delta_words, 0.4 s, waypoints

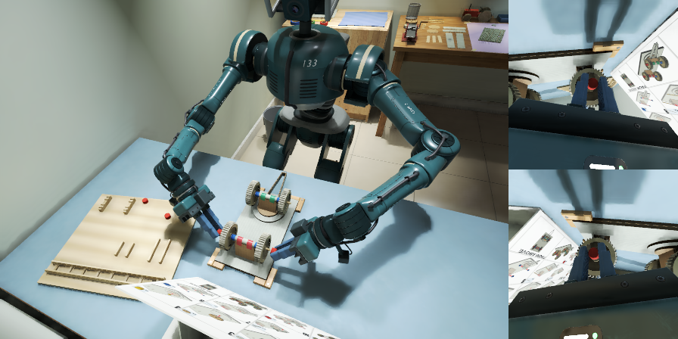R -158 644 441, 55 67 -51, 38 34 86, 17. L 5 643 368, -75 66 6, -38 -34 -86, 17. Base. Camera 712, -6 69 72, 100 9 0

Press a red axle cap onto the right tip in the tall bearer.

R right 2 near 1 close 17 L left 2 down 1 away 2 tipaway 0 close 17
